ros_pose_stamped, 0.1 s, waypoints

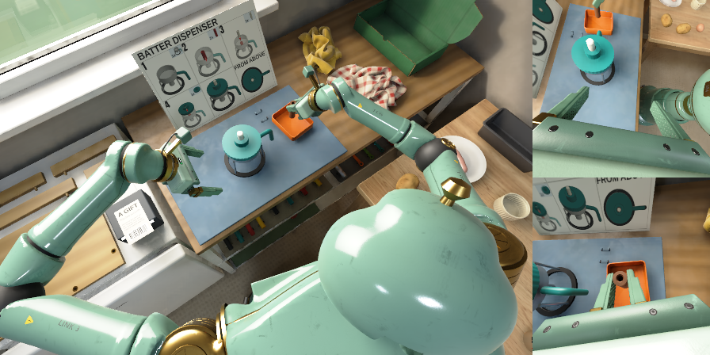R 638 -136 114, 56 33 -76, 51 -86 0, 21. L 436 174 225, 11 -56 -82, -98 -19 0, 108. Base. Camera 106 109 877, 38 -10 -92, -30 -95 -2
right_pose: {position: {x: 0.6376, y: -0.1361, z: 0.1144}, orientation: {x: -0.905, y: -0.246, z: -0.333, w: 0.092}}
right_gripper: {position: 0.0210}
left_pose: {position: {x: 0.4355, y: 0.1742, z: 0.2248}, orientation: {x: 0.735, y: -0.608, z: 0.231, w: 0.193}}
left_gripper: {position: 0.1083}
base: {forward: 0.0000, left: 0.0000, turn_left: 0.000}

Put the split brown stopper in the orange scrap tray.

right_pose: {position: {x: 0.6377, y: -0.1365, z: 0.0895}, orientation: {x: -0.904, y: -0.250, z: -0.336, w: 0.091}}
right_gripper: {position: 0.0001}
left_pose: {position: {x: 0.4354, y: 0.1741, z: 0.2248}, orientation: {x: 0.734, y: -0.609, z: 0.230, w: 0.192}}
base: {forward: 0.0000, left: 0.0001, turn_left: 0.001}
